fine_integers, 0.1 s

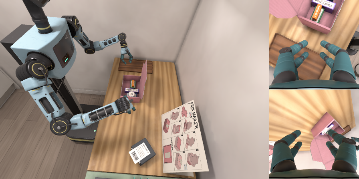R 512 -164 170, 12 53 -84, -64 69 34, 70, tips 19 -42 131, 19 44 131, -19 43 131, -19 -44 131. L 462 302 152, 25 -39 -89, -91 -42 -8, 32, tips 19 24 131, 19 -24 131, -19 -24 131, -19 24 131. Base. Camera 536 -631 950, 1 61 -79, 100 6 6
51183,-16450,17032,-9047,26092,6889,7028,1862,-4231,13127,1857,4416,13128,-1857,4308,13119,-1857,-4386,13123,46166,30249,15166,24096,-15755,6471,3160,1857,2365,13073,1857,-2415,13106,-1857,-2399,13129,-1857,2420,13068,0,0,0

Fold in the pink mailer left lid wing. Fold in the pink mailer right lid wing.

55995,-15313,16397,-12633,22832,6300,4953,1862,-3031,13127,1857,3316,13128,-1857,3108,13119,-1857,-3186,13123,53532,29548,16468,22192,-14846,7216,3174,1857,2366,13070,1857,-2430,13103,-1857,-2413,13125,-1857,2434,13064,-16,-8,6
